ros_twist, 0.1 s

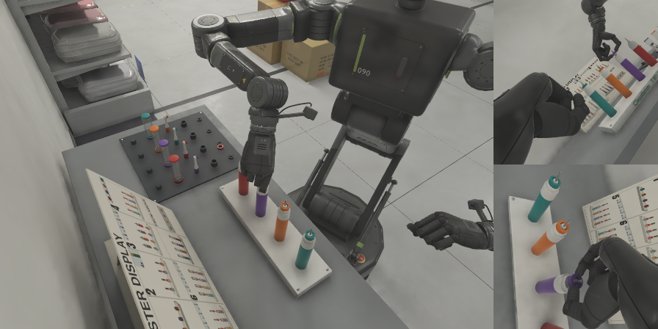R 474 -105 151, -7 -10 -99, 86 50 -11, 8, tips 17 30 106, 18 62 107, 6 45 64, -10 42 57, -21 41 52. L 388 250 117, 55 -57 -61, -25 58 -77, 0, tips 35 -65 102, 21 -42 64, 6 -40 64, -10 -38 59, -22 -37 55. Base. Camera 916 159 741, -57 -40 -72, -59 80 2

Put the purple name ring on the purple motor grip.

right_twist: {linear: {x: 0.005, y: 0.000, z: -0.014}, angular: {x: 0.00, y: 0.00, z: 0.00}}
right_gripper: {position: 0.004}
right_thumb: {thumb_x: 0.000, thumb_y: 0.000, thumb_z: 0.000}
right_index: {index_x: 0.000, index_y: 0.000, index_z: 0.000}
right_middle: {middle_x: 0.000, middle_y: 0.000, middle_z: 0.000}
right_ring: {ring_x: 0.000, ring_y: 0.000, ring_z: 0.000}
right_little: {little_x: 0.000, little_y: 0.000, little_z: 0.000}
left_twist: {linear: {x: 0.000, y: 0.000, z: 0.000}, angular: {x: 0.00, y: 0.00, z: 0.00}}
left_gripper: {position: 0.000}
left_thumb: {thumb_x: 0.000, thumb_y: 0.000, thumb_z: 0.000}
left_index: {index_x: 0.000, index_y: 0.000, index_z: 0.000}
left_middle: {middle_x: 0.000, middle_y: 0.000, middle_z: 0.000}
left_ring: {ring_x: 0.000, ring_y: 0.000, ring_z: 0.000}
left_little: {little_x: 0.000, little_y: 0.000, little_z: 0.000}
cmd_vel: {linear: {x: 0.000, y: 0.000}, angular: {z: 0.00}}
